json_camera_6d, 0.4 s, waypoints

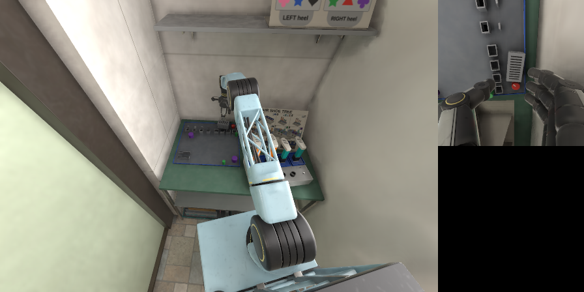R 46 -246 1244, 0 63 78, 19 -76 62, 62, tips 0 -44 176, 30 42 178, 0 41 178, -30 42 178. Base. Camera 952, 0 -64 -77
{"arm": {"position": [0.046, -0.246, 1.244], "rotation": [-0.983, -0.142, 0.120, 0.186, -0.763, 0.619], "gripper": 0.062, "thumb": [0.000, -0.044, 0.176], "index": [0.030, 0.042, 0.178], "middle": [0.000, 0.041, 0.178], "ring": [-0.030, 0.042, 0.178]}, "base": [0.000, 0.000, 0.000]}

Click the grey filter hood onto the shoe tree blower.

{"arm": {"position": [0.038, -0.219, 1.306], "rotation": [-0.976, -0.170, 0.139, 0.220, -0.768, 0.601], "gripper": 0.062, "thumb": [0.000, -0.044, 0.176], "index": [0.030, 0.042, 0.178], "middle": [0.000, 0.042, 0.178], "ring": [-0.030, 0.042, 0.178]}, "base": [0.000, 0.000, 0.000]}
